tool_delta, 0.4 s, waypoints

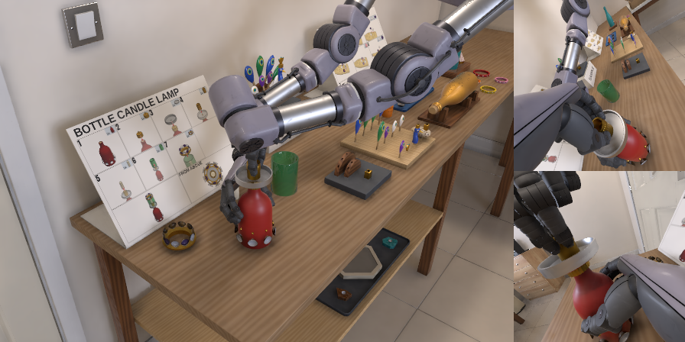R -10 652 859, 50 50 -71, -82 0 -57, 73, tips 16 4 125, 25 92 126, 5 93 126, -15 90 122, -37 88 109. L -7 535 855, -1 100 0, -23 0 -97, 21, tips 17 -29 124, 22 -64 124, 5 -65 125, -12 -41 58, -27 -38 53. Base. Camera 742, 0 54 84, 100 1 0

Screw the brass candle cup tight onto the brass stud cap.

R500499501500500500485t502529497i500484501m499490499r499496500l500500500 L500498500500501480502t500501500i500499500m500499500r500501502l500500501
